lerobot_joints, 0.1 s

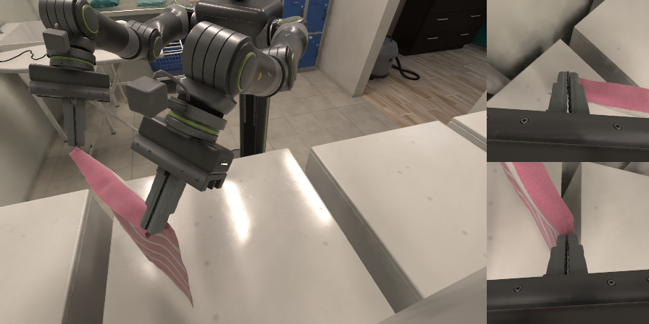R joints 96 -4 30 16 -80 -28, 784 70 318, 57 28 -78, 73 -60 32, 2. L joints 89 28 27 26 -77 -9, 846 322 333, 67 -10 -74, -9 -99 5, 2. Torso joints 652. Camera 929 494 595, -62 -33 -71, -48 88 0
{"right_j1.pos": 96.0, "right_j2.pos": -4.4, "right_j3.pos": 29.9, "right_j4.pos": 16.4, "right_j5.pos": -80.2, "right_j6.pos": -28.4, "right_grip.pos": 2, "left_j1.pos": 89.5, "left_j2.pos": 28.1, "left_j3.pos": 26.8, "left_j4.pos": 26.2, "left_j5.pos": -76.9, "left_j6.pos": -8.6, "left_grip.pos": 2, "t1.pos": 651.9}

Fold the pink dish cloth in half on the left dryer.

{"right_j1.pos": 95.4, "right_j2.pos": -4.6, "right_j3.pos": 32.3, "right_j4.pos": 17.7, "right_j5.pos": -84.0, "right_j6.pos": -27.4, "right_grip.pos": 1, "left_j1.pos": 88.9, "left_j2.pos": 28.9, "left_j3.pos": 29.3, "left_j4.pos": 26.5, "left_j5.pos": -82.0, "left_j6.pos": -7.8, "left_grip.pos": 2, "t1.pos": 651.8}
